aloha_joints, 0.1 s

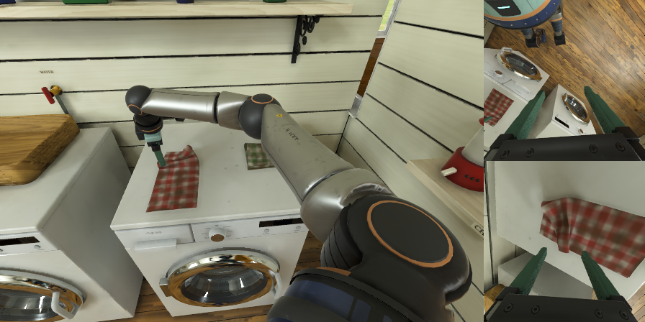R joints 91 35 -92 60 73 -77 -31, 643 -329 949, 33 -19 -93, -78 50 -38, 70. L joints 133 38 -96 97 127 -105 63, 368 162 1182, 0 0 -100, 0 100 0, 80. Torso joints 331. Camera 94 -67 1362, 49 -60 -63, -78 -63 0
[2.325, 0.658, -1.683, 1.701, 2.218, -1.836, 1.098, 1.00, 1.597, 0.618, -1.614, 1.048, 1.281, -1.338, -0.535, 0.88, 0.331]

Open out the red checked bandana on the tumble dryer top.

[2.318, 0.664, -1.685, 1.715, 2.212, -1.826, 1.103, 1.00, 1.593, 0.597, -1.591, 1.134, 1.314, -1.458, -0.228, 0.88, 0.336]
